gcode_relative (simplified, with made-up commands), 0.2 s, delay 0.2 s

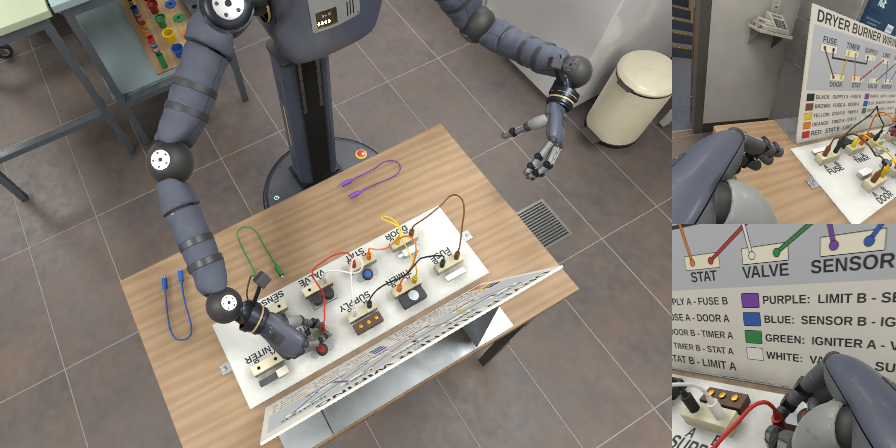R 639 -354 44, 5 72 -69, 100 0 7, 0, tips 17 37 124, 16 58 125, 7 45 63, -10 43 56, -22 42 51. L 538 236 140, -16 -79 -59, -96 25 -9, 96, tips 15 12 123, 21 -106 124, 4 -106 125, -13 -107 122, -28 -104 102. Camera 941 -442 1131, -42 20 -89, 51 86 -4

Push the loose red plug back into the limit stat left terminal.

T1 G91 G1 X0.5 Y-0.5 Z3.0 A0.0 B0.0 C0.0 S0.4
